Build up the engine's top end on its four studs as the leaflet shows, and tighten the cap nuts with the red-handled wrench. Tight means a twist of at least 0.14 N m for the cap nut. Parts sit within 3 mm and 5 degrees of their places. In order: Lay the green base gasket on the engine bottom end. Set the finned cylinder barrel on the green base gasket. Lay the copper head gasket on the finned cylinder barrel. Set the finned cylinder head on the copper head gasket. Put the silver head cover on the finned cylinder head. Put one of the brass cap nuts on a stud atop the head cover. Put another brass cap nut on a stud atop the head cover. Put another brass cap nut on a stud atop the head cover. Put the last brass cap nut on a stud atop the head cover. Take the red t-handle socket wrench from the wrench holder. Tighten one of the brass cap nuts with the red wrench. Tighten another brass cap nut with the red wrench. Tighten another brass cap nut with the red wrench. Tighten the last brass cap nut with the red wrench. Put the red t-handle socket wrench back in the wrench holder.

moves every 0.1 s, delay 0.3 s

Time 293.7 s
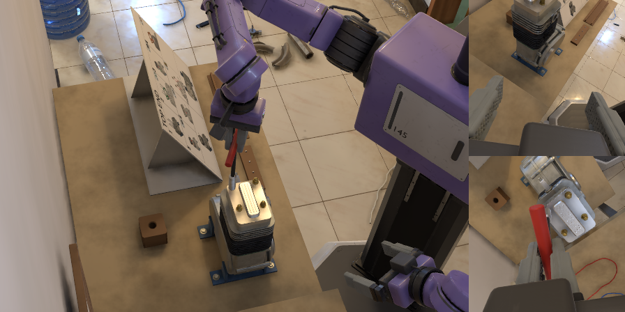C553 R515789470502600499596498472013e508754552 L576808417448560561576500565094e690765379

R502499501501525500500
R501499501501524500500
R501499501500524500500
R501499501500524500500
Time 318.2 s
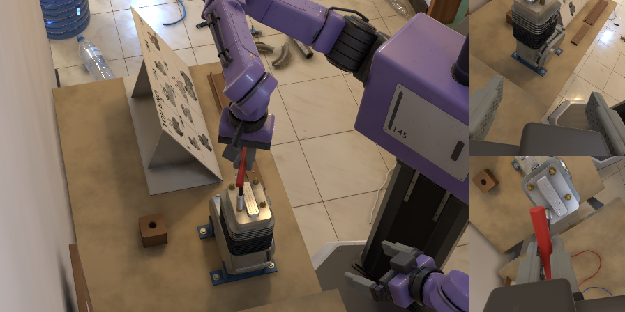C553 R518786457502600499600497497013e507747539 L576808417448560561576500565094e690765379

R499500499500436500500
R499500498500436500500
R500499498500435500500
R500499498500435500500
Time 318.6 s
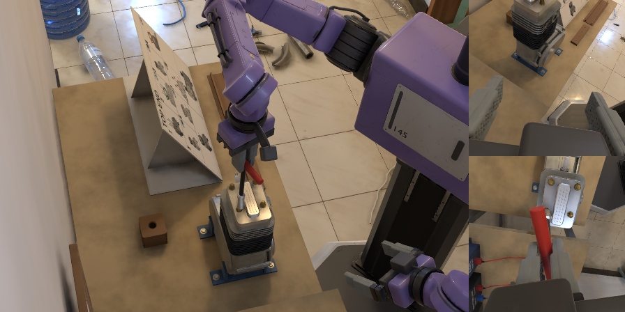C553 R518786458502600502568498573013e507745539 L576808417448560561576500565094e690765379

R501499498500435500500
R501499498500437500500
R501500499500445500500
R501500499500457500500
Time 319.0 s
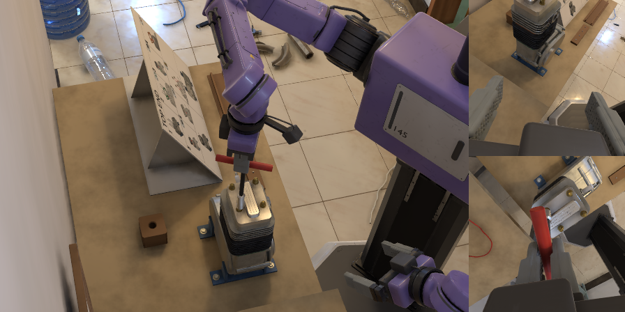C553 R518786458500600502500498600013e508744539 L576808417448560561576500565094e690765379

R501500499500473500500
R501500500
R501501500
R501503500
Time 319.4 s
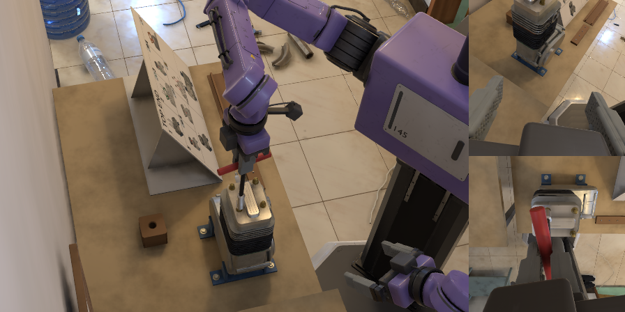C553 R517786457499600502448498585013e509742539 L576808417448560561576500565094e690765379

R500505500500500499500
R500506500
hold
R501502501
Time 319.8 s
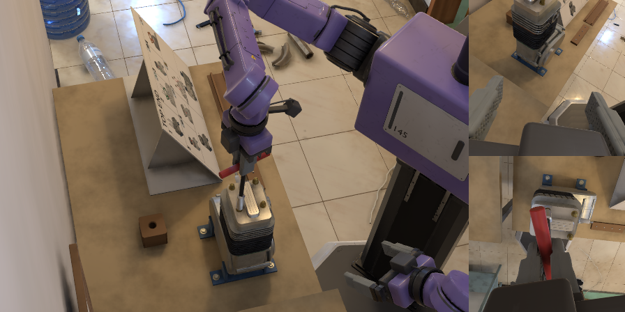C553 R517787457499600502444498583013e509743539 L576808417448560561576500565094e690765379

hold
hold
hold
R501499500501511499500
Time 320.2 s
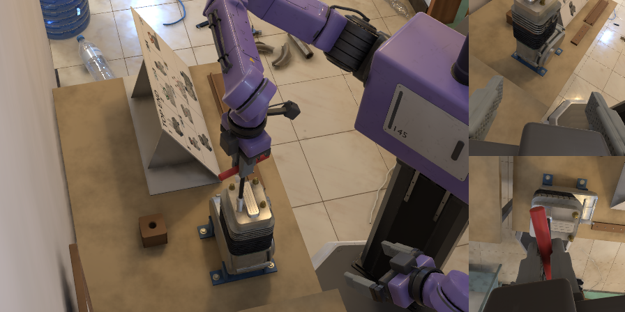C553 R517788457499600502444498583013e508743539 L576808417448560561576500565094e690765379

R501499500501523499500e498504498
R501500501501541500500
R501500501500553500500
R501500502500561500500
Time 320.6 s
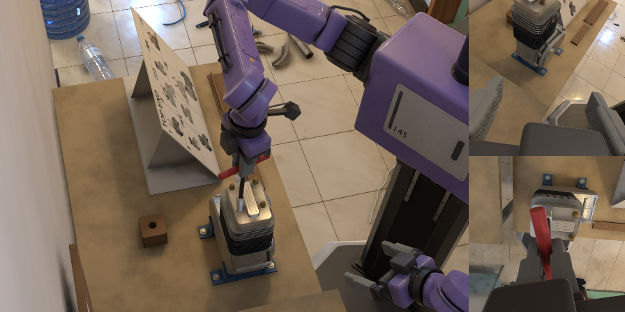C553 R517788457500600503453498588013e508743539 L576808417448560561576500565094e690765379

R501500502500564499500
R501500502500565499500
R501500502500566499500
R501500502500566500500
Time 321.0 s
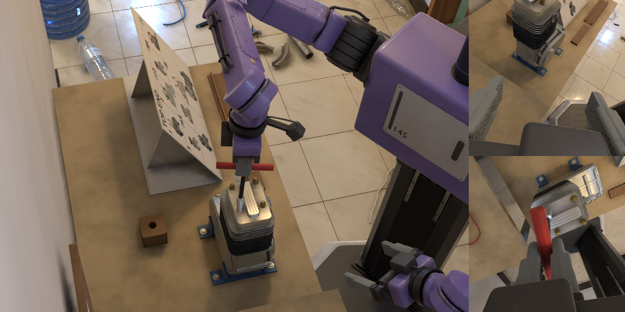C553 R518788457501600503517497599013e508745539 L576808417448560561576500565094e690765379

R501500502500566500500
R501499501500565500500e497506499
R501499501500565500500
R500499500501565500500
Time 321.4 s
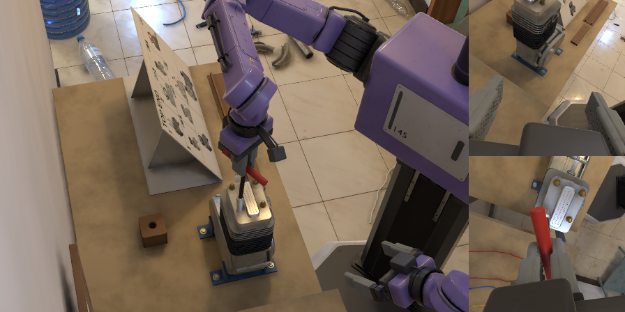C553 R519788457503600501581497559013e507746539 L576808417448560561576500565094e690765379

R501499500501565500500
R501499501501566501500
R502500501501566501500
R501500501501566501500
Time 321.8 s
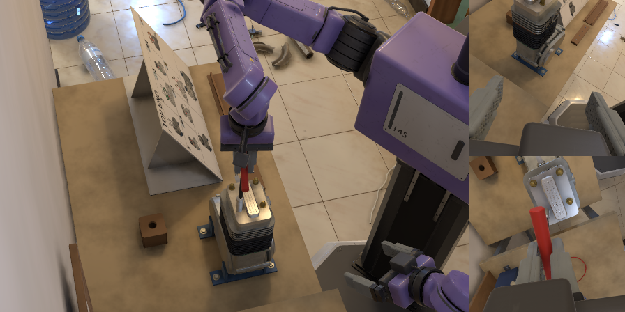C553 R519788456503600499599497487013e506748539 L576808417448560561576500565094e690765379

R501500500501565500500
R501500500500565500500
R500500499500565500500e497508497
R500500499500565500500
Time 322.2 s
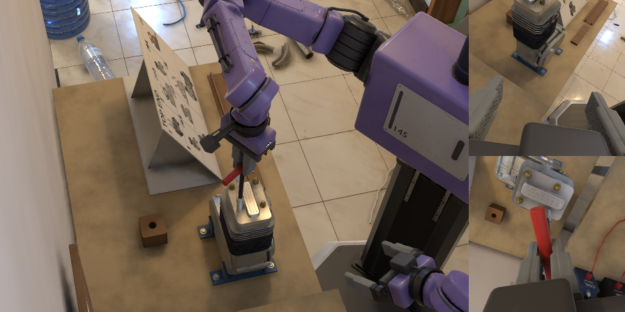C553 R518788456500600498563498422013e506749539 L576808417448560561576500565094e690765379

R500500499500566500500
R500499499500566500500
R501499499500566500500
R500499499500565500500
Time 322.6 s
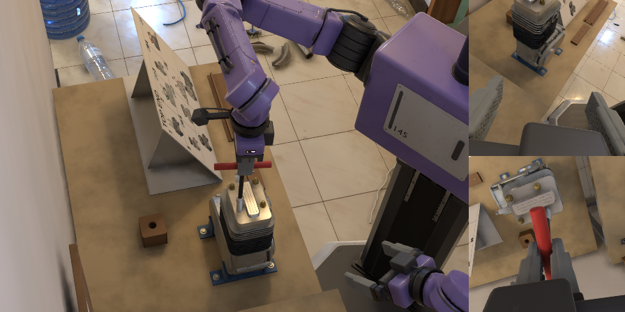C553 R518788456499600498492498400013e505751538 L576808417448560561576500565094e690765379

R500499499500565500500
R500499500500565500500
R500499500500564500500
R500500501500556500500
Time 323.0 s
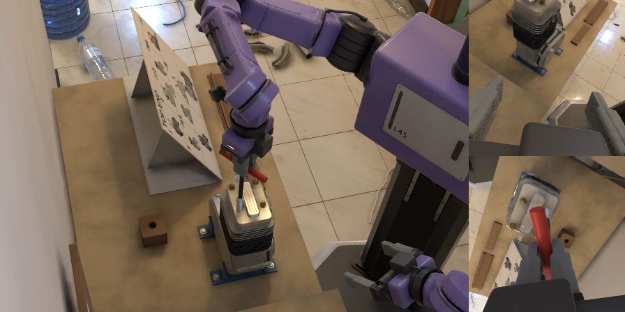C553 R517788456498600499425498434013e504753537 L576808417448560561576500565094e690765379

R501500501500543500500
R501499501
R500497500500508500500
R500494500
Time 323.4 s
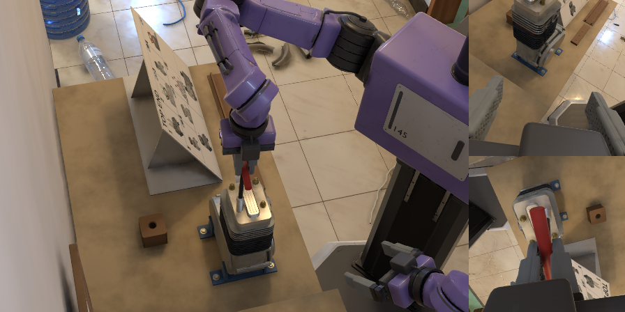C553 R517788457498600501400498495013e504754537 L576808417448560561576500565094e690765379

R500491500
R500493500500499500500
hold
hold
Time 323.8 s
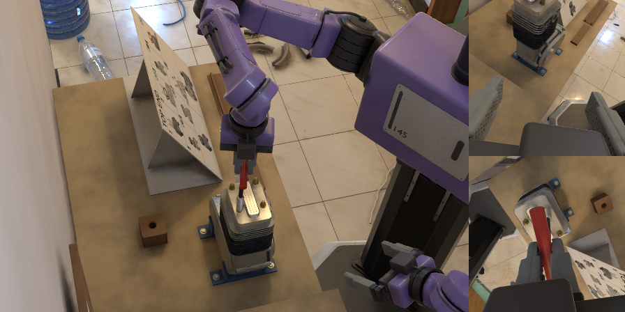C553 R517787457498600501400498502013e504754536 L576808417448560561576500565094e690765379

hold
R501499500500489500500
R502499500500476500500
R502500501500459500500
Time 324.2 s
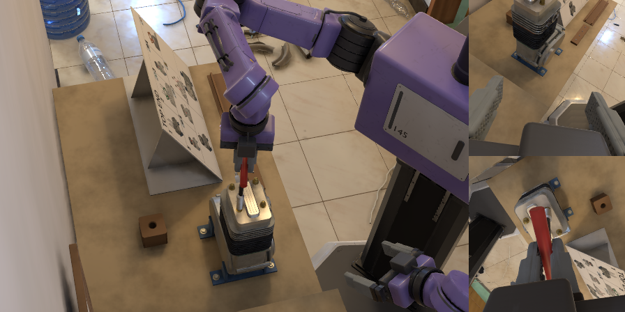C553 R517786457498600501400498501013e504753536 L576808417448560561576500565094e690765379

R503500501500447500500
R502500502500440500500
R502499501500437500500e501497502
R502499501500436500500
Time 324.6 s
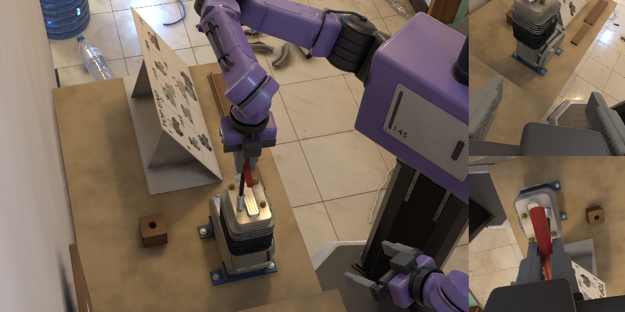C553 R517786457498600500407498463013e504752537 L576808417448560561576500565094e690765379

R502499501500435500500
R501499502500435500500
R500499502499435500500
R500499502499436499500
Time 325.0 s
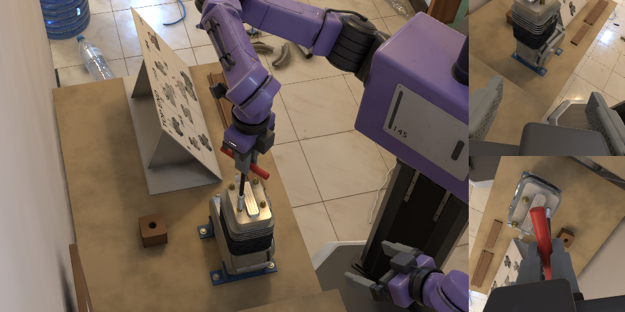C553 R518786456498600499456498410013e505751537 L576808417448560561576500565094e690765379

R499499502500436499500
R499499502500436500500
R499499501500435500500
R499499501500435500500
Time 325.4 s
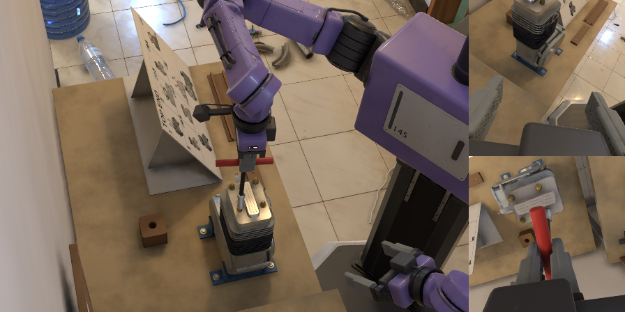C553 R519786456500600498530498405013e506749539 L576808417448560561576500565094e690765379

R499500500500435500500
R498500500500435500500e501498500
R498500500500435500500
R498499500500435500500
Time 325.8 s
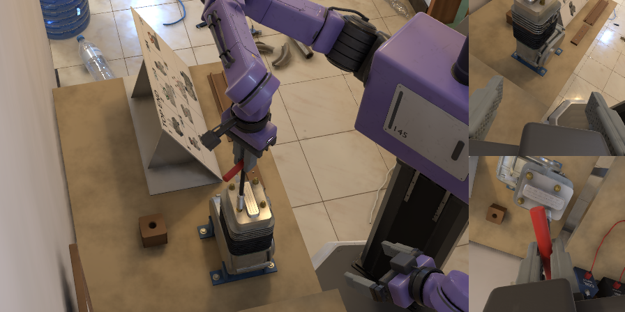C553 R519786457502600498587498451013e507747539 L576808417448560561576500565094e690765379

R498499499500435500500
R498499499500436500500
R498499499500436500500
R499499499500435500500
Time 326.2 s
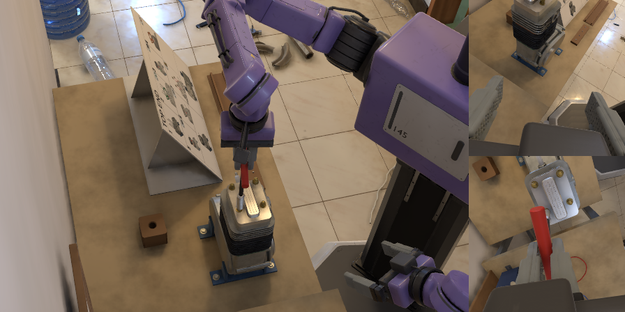C553 R519786457502600500597498525013e507746540 L576808417448560561576500565094e690765379

R500499498500435500500
R500500498500435500500
R500500498500435500500
R500500498500435500500e500499498
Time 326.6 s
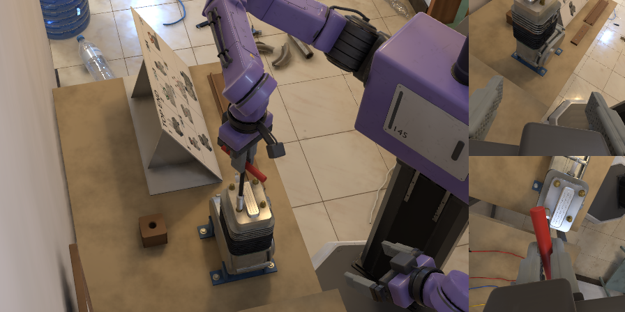C553 R518786458502600501561498579013e508745540 L576808417448560561576500565094e690765379

R501500498500437500500
R502499498500445499500
R502500499500457500500
R502500499500473500500
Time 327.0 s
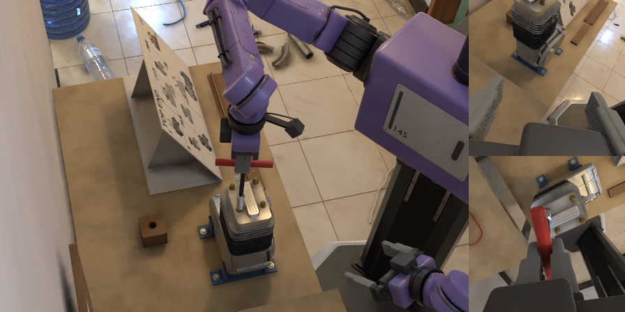C553 R517786457500600502481498598013e508743539 L576808417448560561576500565094e690765379

R502501499
R501502499
R501503500500499499500
R501504500
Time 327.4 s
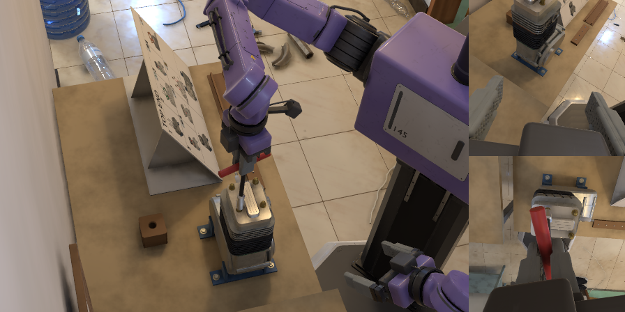C553 R517786457499600502445498583013e508743539 L576808417448560561576500565094e690765379

R501505500
hold
hold
hold
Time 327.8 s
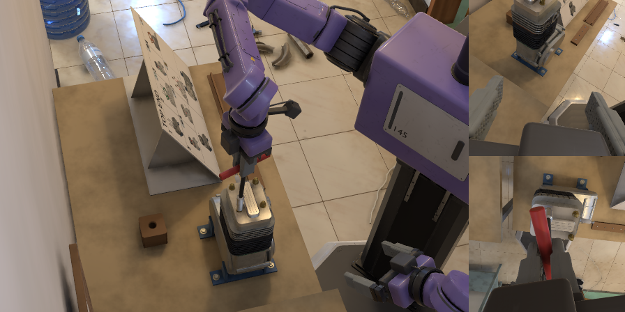C553 R518788457499600502444498583013e508743539 L576808417448560561576500565094e690765379

hold
R501500501501511500500
R501500501501524500500
R501500502501541500500
R501500502500553499500
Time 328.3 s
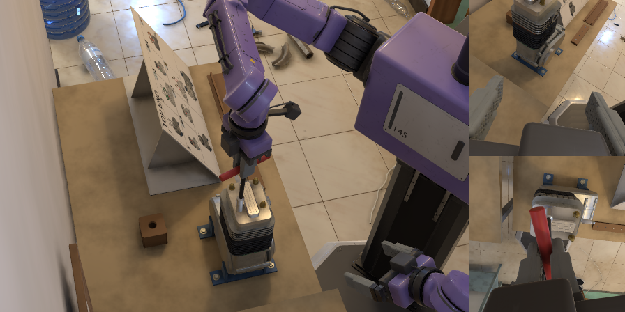C553 R518788457499600502446498584013e508744539 L576808417448560561576500565094e690765379

R501500503500561499500
R501500503500564499500
R500499502500565500500
R500499501500565500500e497507500
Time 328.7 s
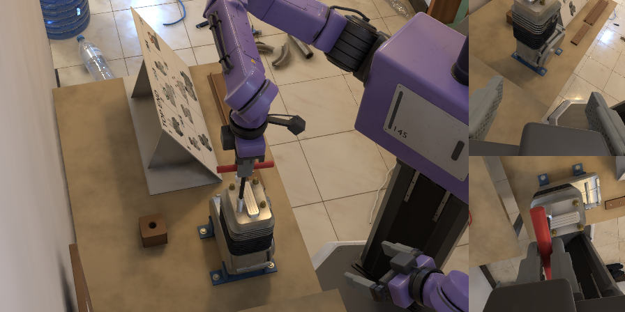C553 R518789457501600503498497600013e508744539 L576808417448560561576500565094e690765379

R500499501500566500500
R500499502500566500500
R501499502500565501500
R501499502501565501500
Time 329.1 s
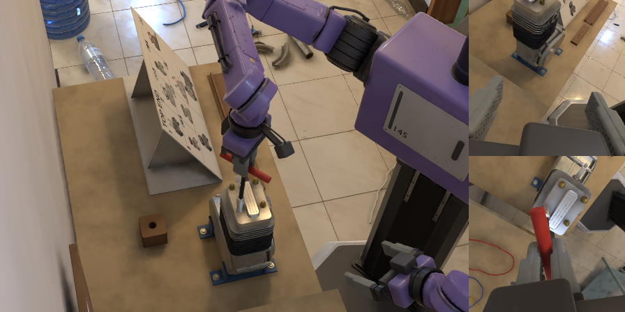C553 R519789457503600501568497574013e507746539 L576808417448560561576500565094e690765379

R501499501501565501500
R501499501501566500500
R501499501501566500500
R501499501500566500500
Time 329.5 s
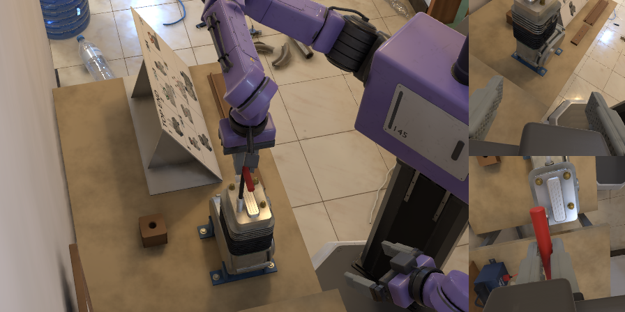C553 R519788457502600499600498507013e506747539 L576808417448560561576500565094e690765379

R501499501500565500500
R502499501500565500500e497507498
R502499500501565500500
R502499500501565500500
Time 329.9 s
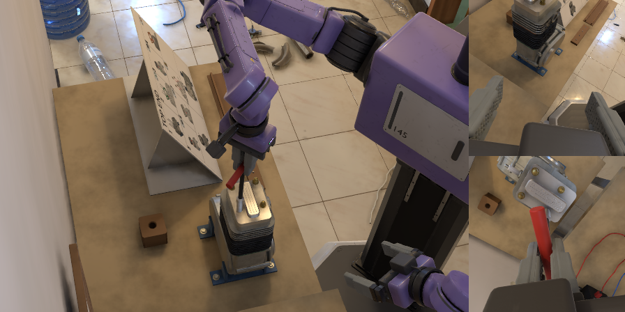C553 R519788456501600498576497435013e506749539 L576808417448560561576500565094e690765379

R501499499501565499500
R501499499501566499500
R501500500500566500500
R501500500500566500500
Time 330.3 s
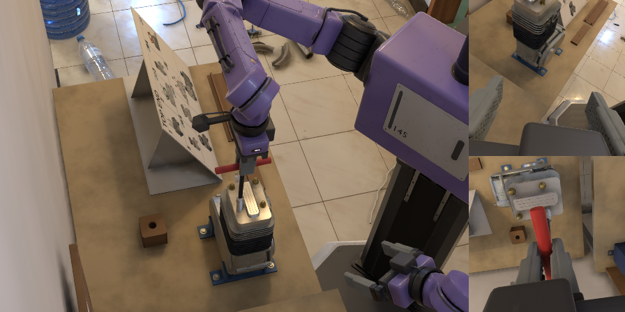C553 R518788456499600498511498401013e505750538 L576808417448560561576500565094e690765379

R500500500500565500500
R500500500501565500500
R499500500501565500500
R499500500501564500500
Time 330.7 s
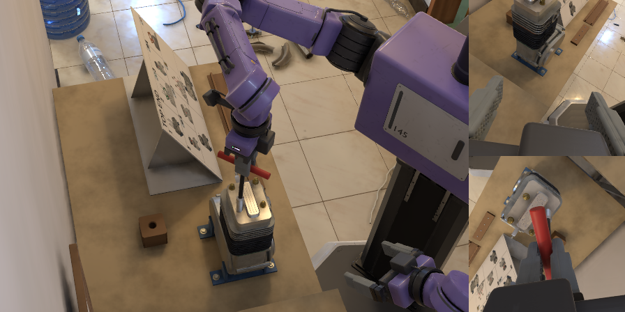C553 R518788456498600499439498421013e505752538 L576808417448560561576500565094e690765379

R499500500500556500500
R500499501500544500500e498507498
R500499501
R500497500501508500500
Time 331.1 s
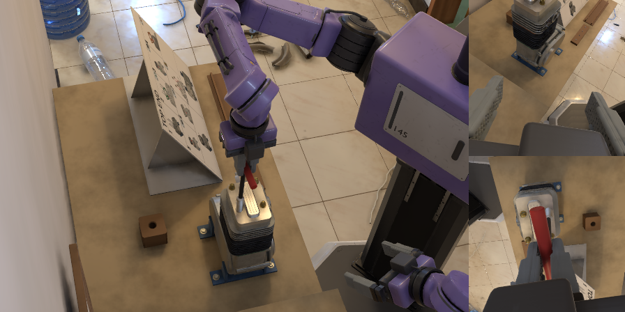C553 R517788457498600500402498483013e504754537 L576808417448560561576500565094e690765379

R500495500501499500500
R500492500
hold
hold
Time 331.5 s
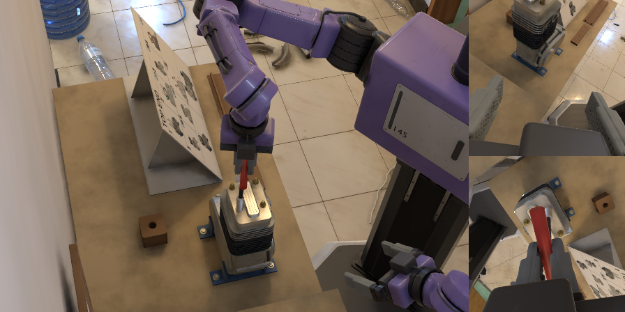C553 R517788457498600501400498502013e504755536 L576808417448560561576500565094e690765379

hold
hold
hold
R501499500
hold
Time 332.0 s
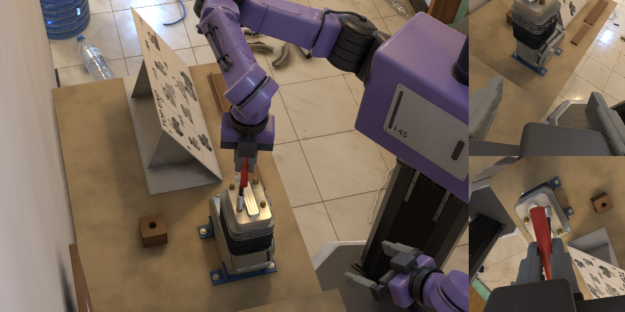C553 R517787457498600501400498501013e504754536 L576808417448560561576500565094e690765379

hold
R501499500
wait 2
R501499500500489501500
R501499500500476501500
R502499501500460500500
R502499501500448500500
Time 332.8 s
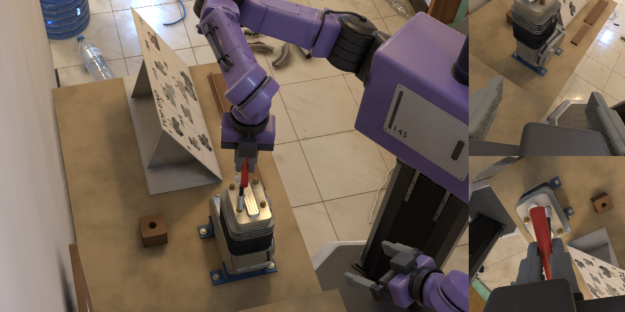C553 R517786457498600501400498499013e504754536 L576808417448560561576500565094e690765379

R502499502500440500500
R501499502500436500500
R501499502500435499500
R501499501500435499500
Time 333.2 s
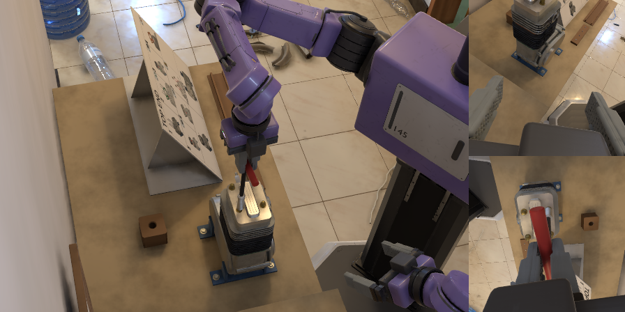C553 R518786457497600500415498448013e505752537 L576808417448560561576500565094e690765379

R500499501500436499500
R500499501499436499500
R499499501499436500500
R499499501499435500500
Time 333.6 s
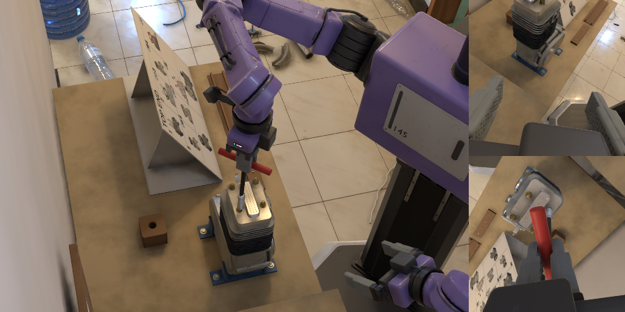C553 R518786457499600499474498403013e505750538 L576808417448560561576500565094e690765379

R498500501500435500500e501499502
R498500501500435500500
R498500500500435500500
R499499500500435500500
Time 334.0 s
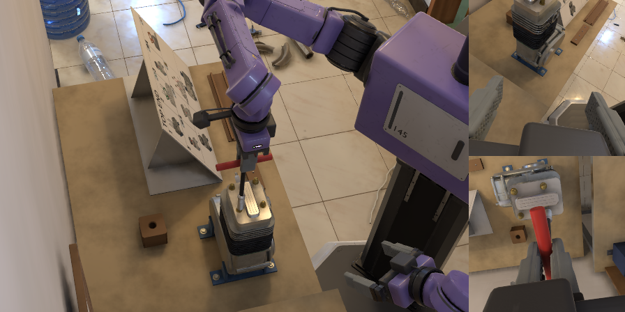C553 R519786456500600497547498412013e506748539 L576808417448560561576500565094e690765379

R499499499500435500500
R499499499500436500500
R499499499500436500500
R499499499500435500500
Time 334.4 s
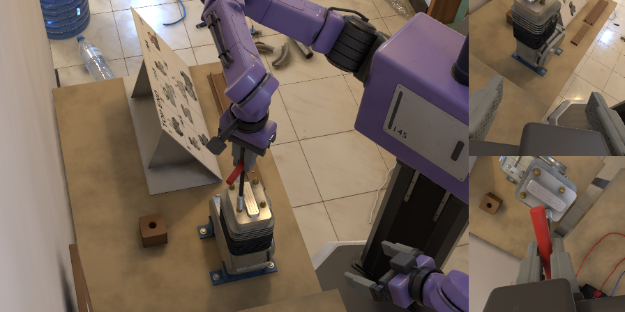C553 R519786457502600499595498469013e507747539 L576808417448560561576500565094e690765379

R499500498500435500500
R499499498500435500500
R500499498500435500500
R501499498500435500500
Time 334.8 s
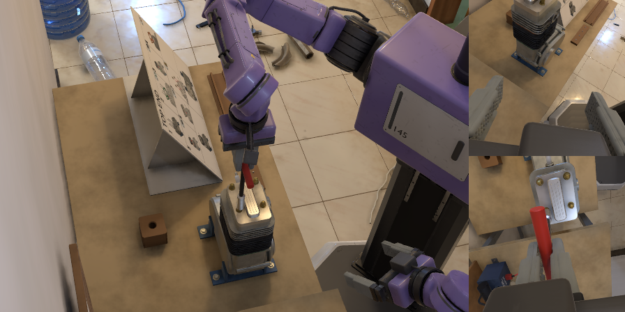C553 R519786457502600500591498542013e507745539 L576808417448560561576500565094e690765379

R500499498500435500500e500499499
R500499499500435499500
R501499499500436499500
R502499498500437500500
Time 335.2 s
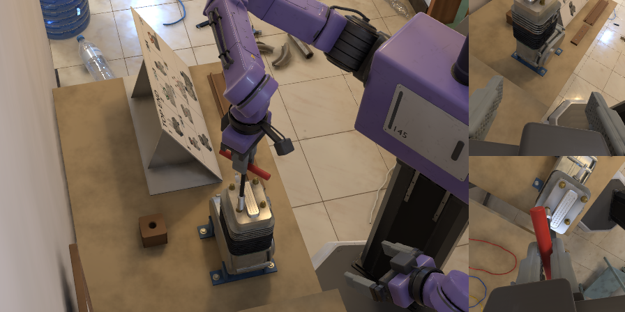C553 R518786457501600502537498593013e508744539 L576808417448560561576500565094e690765379

R502500499500445500500
R502500499500456500500
R502500500500473500500
R502500500
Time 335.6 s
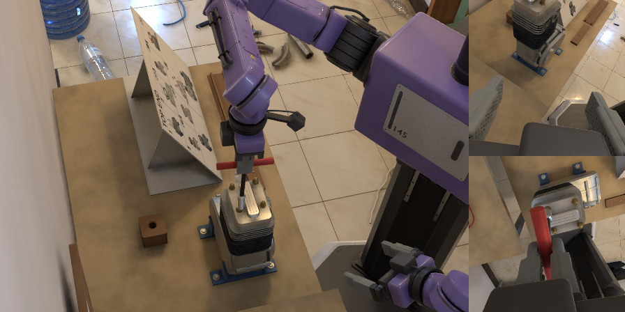C553 R518786457500600502465498594013e508743539 L576808417448560561576500565094e690765379

R501502500
R500504500
R500505500
R500505501
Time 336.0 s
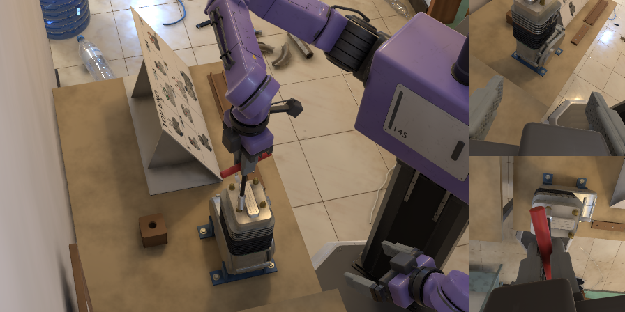C553 R518786457499600502444498583013e509742539 L576808417448560561576500565094e690765379

hold
R501502501501500499500
R501500500
hold
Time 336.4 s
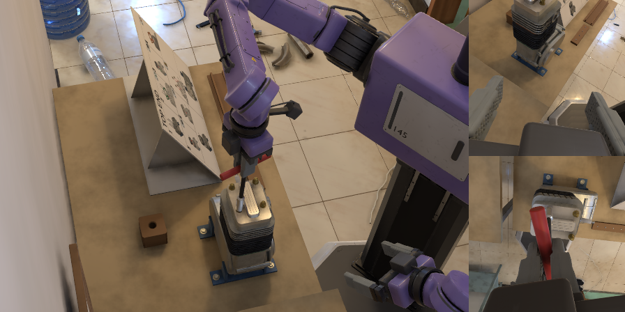C553 R518788457499600502444498583013e508743539 L576808417448560561576500565094e690765379

hold
hold
R500500501500511500500
R500500502500523500500
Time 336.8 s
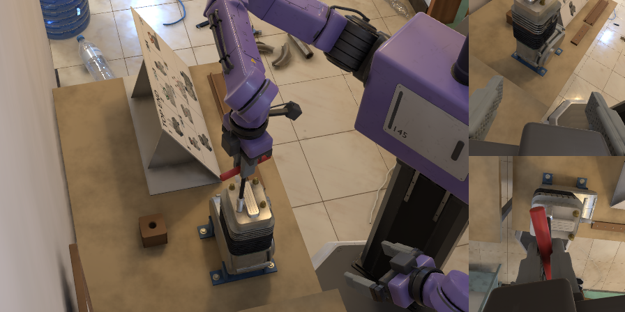C553 R518788457499600503444497583013e508743538 L576808417448560561576500565094e690765379

R500499502500540500500
R501499502500553500500
R500499501500561500500
R500499501500564500500
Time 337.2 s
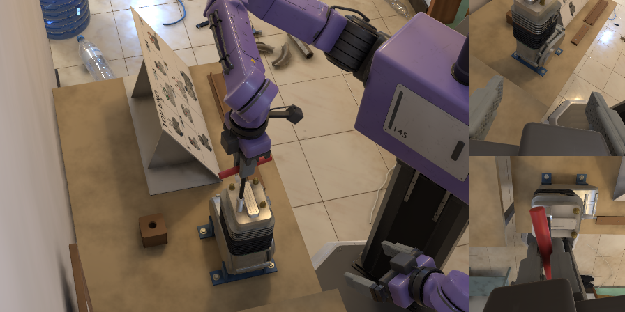C553 R518788457500600503464497593013e508743539 L576808417448560561576500565094e690765379

R500500501500565499500e497507500
R501500502500566500500
R501500502500566500500
R501500501500566500500
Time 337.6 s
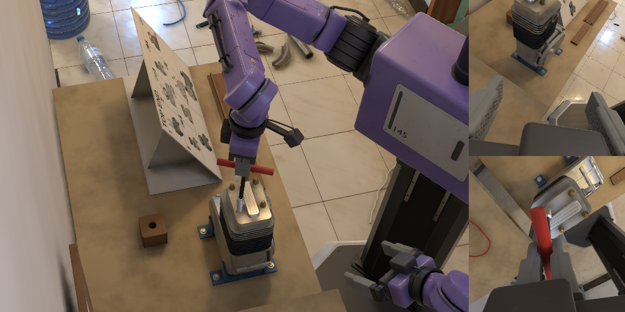C553 R519788457501600502535497594013e508744539 L576808417448560561576500565094e690765379

R501500501500565500500
R501500500500565500500
R501500501500565500500
R501499501500566500500
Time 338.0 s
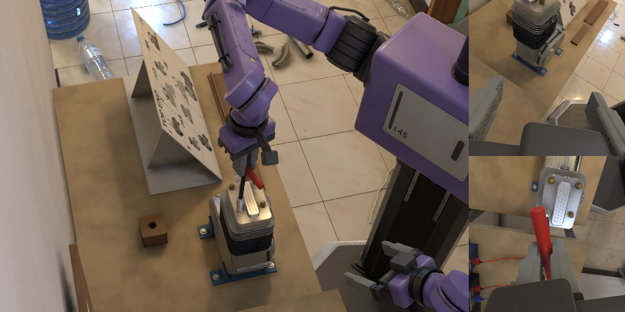C553 R519788457502600500590498543013e507746539 L576808417448560561576500565094e690765379

R500499501501566500500e497507498
R500499500501565500500
R501499500501565499500
R502500500501565500500
